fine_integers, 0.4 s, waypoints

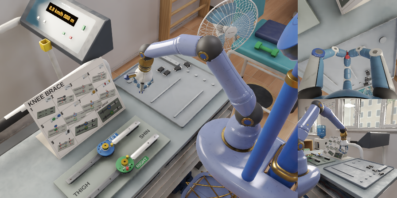R 581 78 104, 14 1 -99, 57 -82 7, 8, tips 0 -12 132, 10 5 132, -10 6 132. Base. Camera -133 875 1138, 44 -53 -72, -76 -65 1
58099,7764,10370,29534,9414,2120,762,0,-1196,13179,1024,550,13164,-1037,571,13210,0,0,0

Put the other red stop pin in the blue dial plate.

52831,22540,10799,28146,13678,2011,0,0,-802,12901,691,293,12960,-484,219,12815,0,0,0
